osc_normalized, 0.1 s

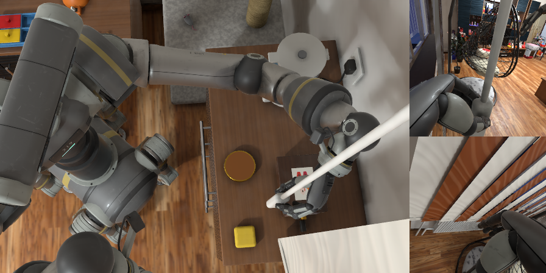R 538 -68 1323, 0 0 -100, 100 0 0, 81, tips 13 -10 103, 18 89 104, 3 89 105, -11 90 102, -24 88 86. L 602 206 1224, -52 -53 -67, -71 70 0, 14, tips 13 -26 105, 18 -53 106, 3 -53 105, -11 -53 102, -23 -49 91. Camera 551 31 2068, -17 20 -97, 76 65 0

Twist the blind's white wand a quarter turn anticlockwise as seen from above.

[0.000, 0.000, 0.000, 0.000, 0.000, 0.000, -1.00, 0.000, 0.000, 0.000, 0.000, 0.000, 0.000, 0.000, 0.000, 0.000, 0.000, 0.000, 0.000, 0.000, 0.000, 0.000, 0.000, 0.000, 0.000, 0.000, 0.000, 0.000, 1.00, 0.006, -0.024, -0.022, -0.001, 0.014, -0.008, 0.000, 0.008, -0.002, 0.000, 0.000, 0.000, 0.000, 0.000, 0.000]
